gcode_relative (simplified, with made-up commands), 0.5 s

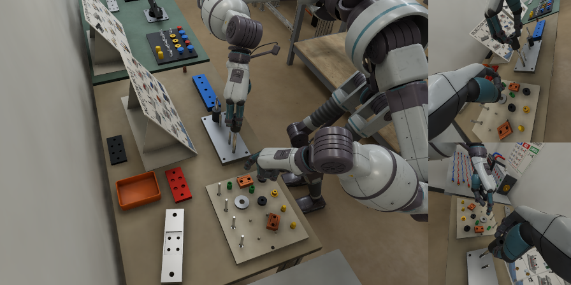R 561 273 198, 0 3 -100, 47 88 3, 24, tips 22 35 153, 34 78 155, 9 80 155. L 508 486 141, 0 0 -100, -82 57 0, 0, tips 44 -96 117, 40 -137 149, 8 -50 80. Base. Camera 756 941 885, -12 -64 -76, -98 18 0

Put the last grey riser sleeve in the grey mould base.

T1 G91 G1 X-0.3 Y0.3 Z-32.1 A-0.5 B-0.4 C0.0 S9.5
T1 M100 (thumb) 0.4 -1.4 0.1
